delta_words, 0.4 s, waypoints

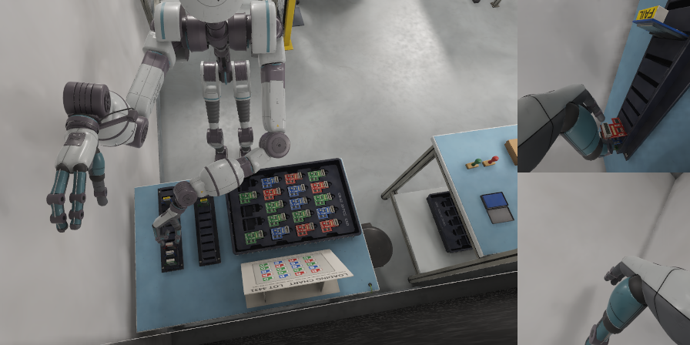R -345 679 208, 4 59 -81, 2 -81 -59, 119, tips 21 -14 152, 30 130 154, 6 130 154. L -370 1487 311, 13 69 -71, 99 -2 16, 26, tips 22 -26 153, 22 -90 155, 9 -54 93. Base. Camera 1582, 2 92 40, 100 -2 0

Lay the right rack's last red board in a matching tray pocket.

R right 1 up 1 away 1t500500500i500500500m500500500 L right 1 down 3 near 1 tipaway 0 open 1t500500500i500500500m500500500 B500500500
